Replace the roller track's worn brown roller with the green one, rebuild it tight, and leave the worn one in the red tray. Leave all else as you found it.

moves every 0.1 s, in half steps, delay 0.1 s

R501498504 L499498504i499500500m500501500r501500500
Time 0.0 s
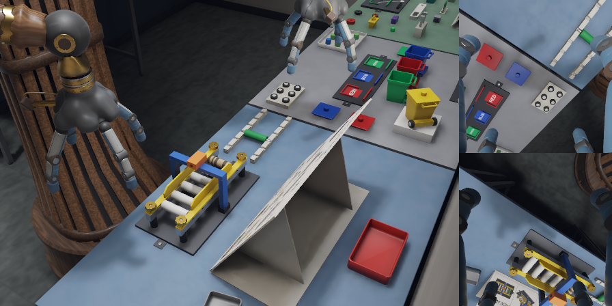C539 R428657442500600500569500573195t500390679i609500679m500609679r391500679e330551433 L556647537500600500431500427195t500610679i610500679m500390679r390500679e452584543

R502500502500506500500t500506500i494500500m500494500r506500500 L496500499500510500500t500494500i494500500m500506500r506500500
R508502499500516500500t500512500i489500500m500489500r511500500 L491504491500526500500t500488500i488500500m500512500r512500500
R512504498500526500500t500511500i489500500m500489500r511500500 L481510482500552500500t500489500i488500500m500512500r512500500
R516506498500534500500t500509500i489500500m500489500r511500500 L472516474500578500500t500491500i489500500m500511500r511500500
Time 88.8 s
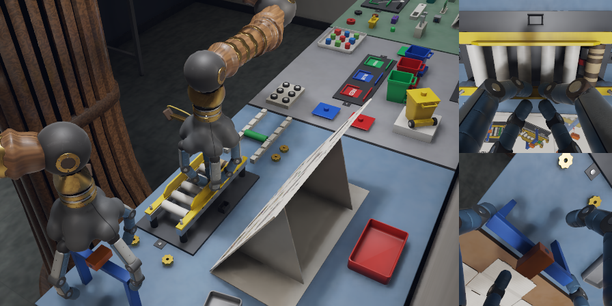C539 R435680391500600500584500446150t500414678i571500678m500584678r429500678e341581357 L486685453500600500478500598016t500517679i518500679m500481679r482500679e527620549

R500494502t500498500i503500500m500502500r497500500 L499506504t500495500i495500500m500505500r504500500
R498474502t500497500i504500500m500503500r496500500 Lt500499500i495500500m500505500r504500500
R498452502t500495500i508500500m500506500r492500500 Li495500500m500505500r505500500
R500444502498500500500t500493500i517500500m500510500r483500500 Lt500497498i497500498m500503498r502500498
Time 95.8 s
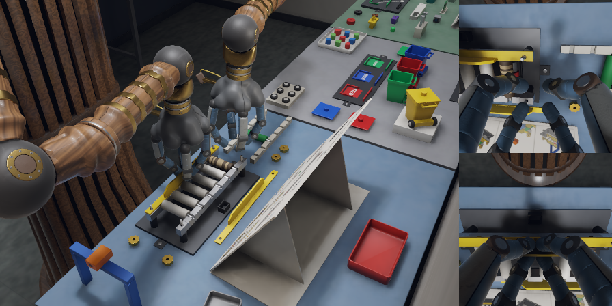C539 R470685464500600500598500522010t500485679i514499680m499514680r485500680e423606372 L501682489494599491478507597036t500528679i528500679m500472679r472500679e528608596

R498486500t500512494i485501490m501485490r515500490
R498470500t500513493i483501489m501483489r518499489
R498462500
R498460500i486502491m502485491e511484492
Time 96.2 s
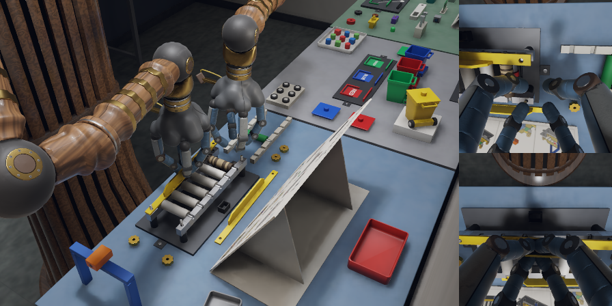C539 R470681464500600500598500522005t500488678i512499678m499512678r487501678e423605371 L501682489494599492478507597036t500528679i528500679m500472679r472500679e528608596

R488468486r516498490
R475478467m502485491r516497490
R462488443
R449494422
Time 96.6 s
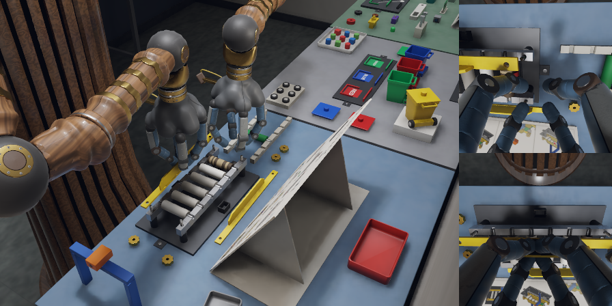C539 R466675459500600500598500522005t500488678i512499677m499512678r488501678e417600365 L501682489494599491478507597036t500528679i528500679m500472679r472500679e528608596

R444500415
R446502421e412448450
R459506439
R472510462
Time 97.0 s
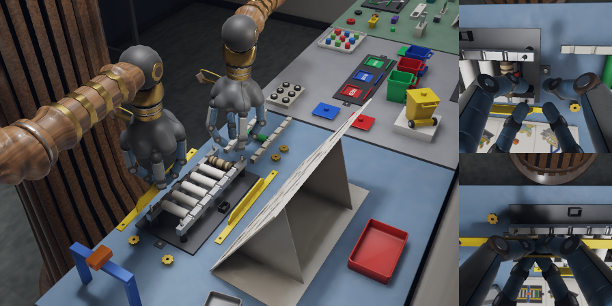C539 R455675441501600500598499522005t500488678i512499677m499512678r488501678e398590354 L500682489494599491478507597036t500528679i528500679m500472679r472500679e528608596

R487508482i486503491m503485491r516496490
hold
hold
hold
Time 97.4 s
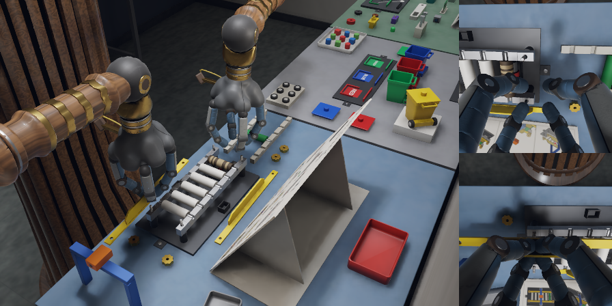C539 R453677438500600500598500522005t500488678i512499677m499512678r488501678e395589353 L501682489494599492478507597036t500528679i528500679m500472679r472500679e528608596

Ri486503492r516495490 L480498485
L461498467
L456500460
L458500463
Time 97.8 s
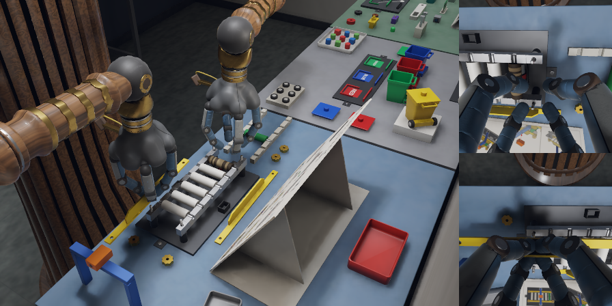C539 R453677438500600500598500522005t500488678i512499678m499512678r488501678e395589353 L495682484494599492478507597036t500528679i528500679m500472679r472500679e528612588

L473500478
hold
Rt500512493i486504491r516494490 L498498502
R498498502 L498498502
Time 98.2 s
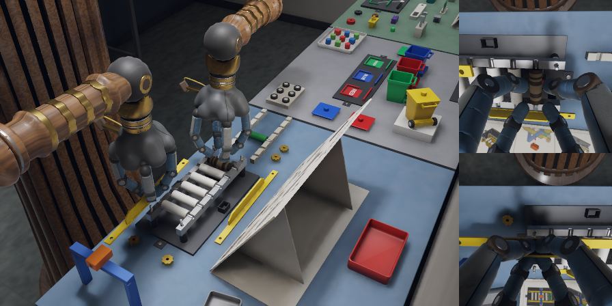C539 R453677438500600500598500522005t500488678i512499678m499512678r488501678e395589353 L491682480495600492478507597036t500528679i528500679m500472679r472500679e528614584

hold
hold
hold
L500500498
Ri486505492m504486491r516493490
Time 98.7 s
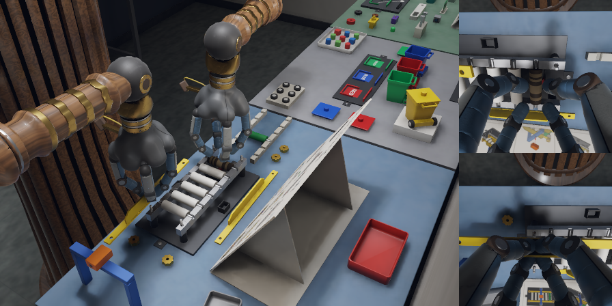C539 R453677438500600500598500522005t500488678i512499677m499512678r488501678e395589353 L491682480494599492478507597036t500528679i528500679m500472679r472500679e528615584

hold
L498498502
hold
L498508500
L496526501500502500500
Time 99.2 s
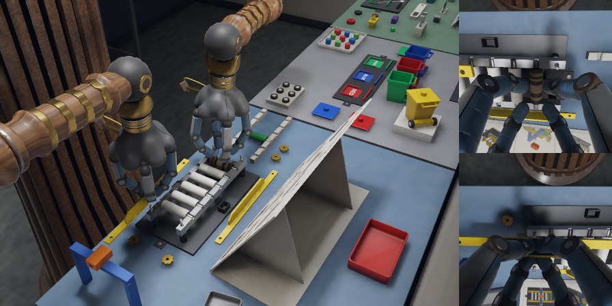C539 R453677438500600500598500522005t500488678i512499678m499512678r488501678e395589353 L491683479494599492478507597036t500528679i528500679m500472679r472500679e527615584

Rr516492490 L496538501
L496538499
L498526498t500499499i498500499m500502499r502500499
L500514500t500495498i493500497m501508497r506498498
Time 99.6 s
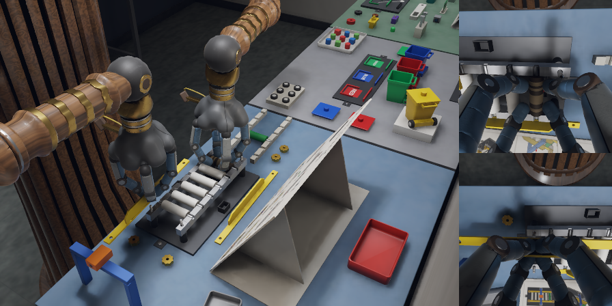C539 R453677438500600500598500522005t500488678i512499678m499512677r488500678e395589353 L490690479495600492479507597035t500527678i527501678m499473679r475503678e526616584

Lt500491496i487499494m501513494r511497495
Lt500489495i483500491m500517491r515497492
Rt499512493m505486492r516491490 Li484500492m500516492r513497493
Lt500491496i487502494m498514493
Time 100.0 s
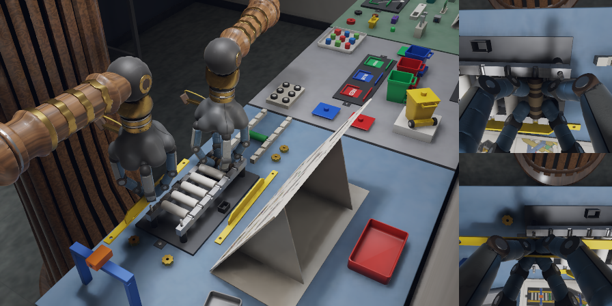C539 R453677438500600500598500522005t500488678i512499678m499512678r488500678e395589353 L491691479494599492479507597028t500524677i523499676m501477677r478503676e526617584

Li488503494m497513494
hold
L498488500i488504494
L498464500
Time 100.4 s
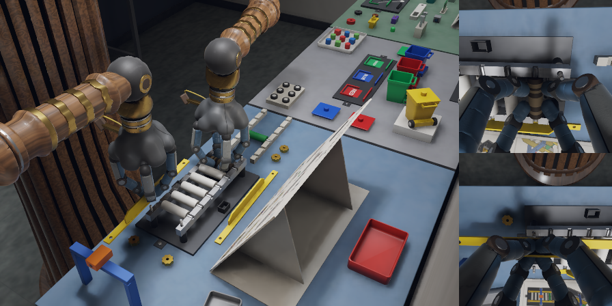C539 R453677438500600500598500522005t500488678i512499678m499512678r488500678e395589353 L490689479494599492479507597028t500524677i523499677m501477677r478503676e526616584

L511444492500508498500
L533434477499520496500
L551426462499532496500i488505494m496512494r511496494
L562418453499538494500
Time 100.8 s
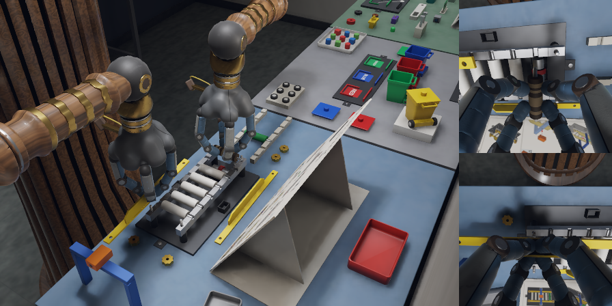C539 R453677438500600500598500522005t500488678i512499678m499512678r488500678e395589353 L499674473496600492497508600028t500524677i523499677m501477677r478503676e534609578

L565412448501540494500
L567410448501542494500
Rt499513492i486506492m506486492r516490490 L569412448499542494500
L570412450499542494500e548416451
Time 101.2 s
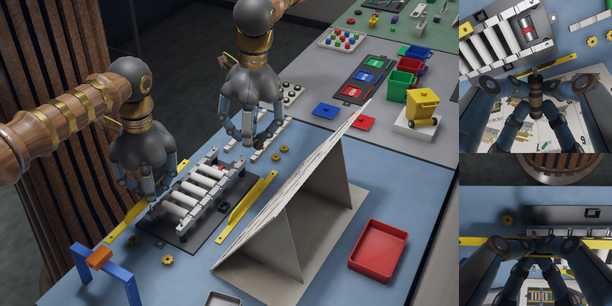C539 R453677437500600500598500522005t500488678i512499678m499512678r488500678e395589353 L513657462498600494525507597028t500524677i523499677m501477677r478503676e546593566

L571414447499542494500t500491495i488506494m495512494e543412449
L573418445499544494500
L577424443501544494500
L581428442501544494500
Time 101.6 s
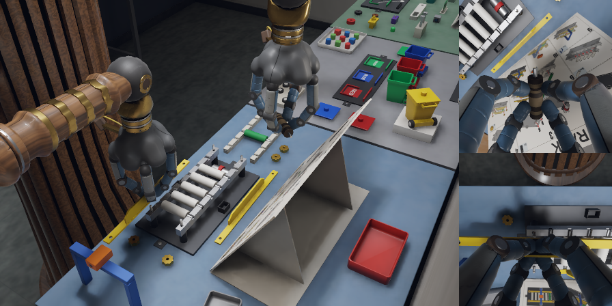C539 R453677438500600500598500522005t500488678i512499678m499512678r488500678e395589353 L532637448500600495560504580028t500524677i523499677m500477677r478503676e554575555

L584440438501544494500i488507494m495512494r512496494
L590458435501544494500e508448442
L593476430499544494500e503454439
L597490430499542494500e498464432
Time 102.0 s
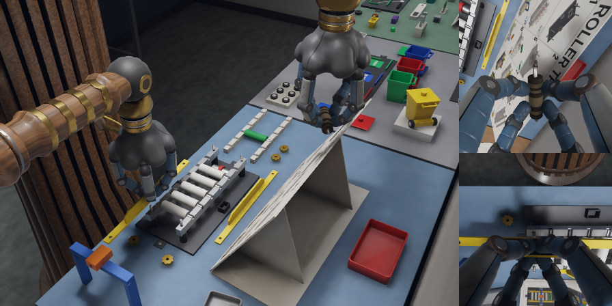C539 R453677438500600500598500522005t500488678i512499678m499512678r488500678e395589353 L550629435501600496581501559028t500524677i523499677m500477677r478503676e557563542

L595502432501540492500t500490495i489508494m494512494r512495494e492478428
L590516437501536492500e486492429
L575544447499530494500e483508436
L555582462499524494500e480530446
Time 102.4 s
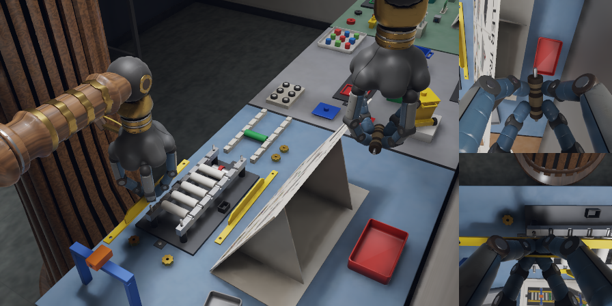C539 R453677437500600500598500522005t500488678i512499678m499512678r488500678e395589353 L570633420502600497594499534028t500524677i523499677m500477677r478503676e554560526

L539610474499516494500e477546455
L526622484499510494500
L515626494497506496500
L510626499497504496500i489509494m494511494r513495493
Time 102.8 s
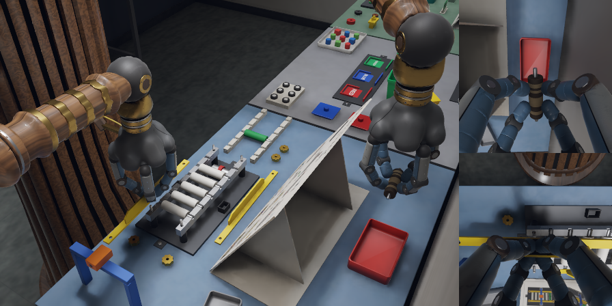C539 R453677437500600500598500522005t500488678i512499678m499512678r488500678e395589353 L577662415503600497597497524028t500524677i523499677m500477677r478503676e549571518

L506626499e468560470
L502626502e465556467
L499608504497500496500e468552470
Rt499513492i487507492m507486492 L497578507
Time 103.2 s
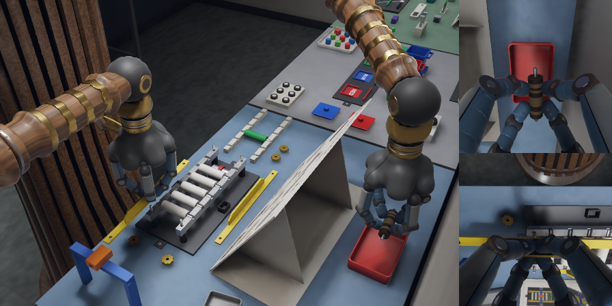C539 R453677437500600500598500522005t500488678i512499678m499512678r488500678e395589353 L578684414504600497597497523028t500524677i523500677m500477677r478503676e542583511

L499546506
L497520507500500498500t500489494m493511494
hold
hold
